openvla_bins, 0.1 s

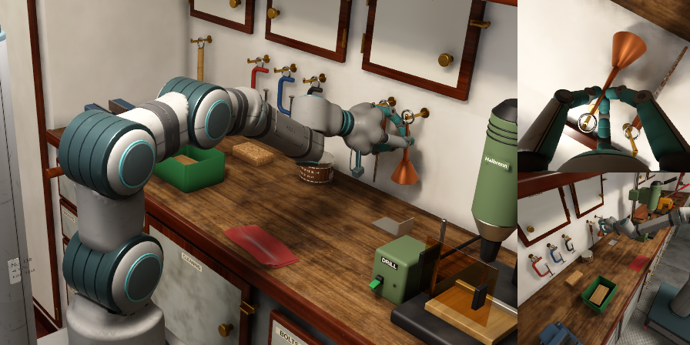R 346 -81 1599, 84 15 53, -44 -39 81, 8, tips 0 -15 179, 10 8 176, -11 8 177. Camera 758, 5 -91 -41

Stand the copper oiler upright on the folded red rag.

121 130 122 128 128 128 0 128 128 128 128 128 128 128 128 128
